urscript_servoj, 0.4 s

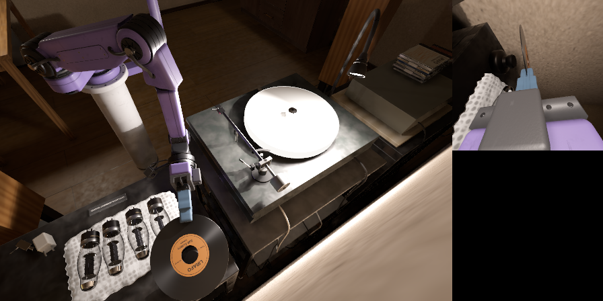R joints 35 -75 68 112 -118 78 91, 537 39 120, 91 -36 -21, 19 -8 98, 1. Camera 738 29 633, -50 31 -81, 52 85 0
servoj([0.6150, -1.3141, 1.1944, 1.9633, -2.0651, 1.3680, 1.5863])
rq_move(252)

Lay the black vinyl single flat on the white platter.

servoj([0.6003, -1.3992, 1.0029, 2.0625, -1.9670, 1.3303, 1.5008])
rq_move(255)
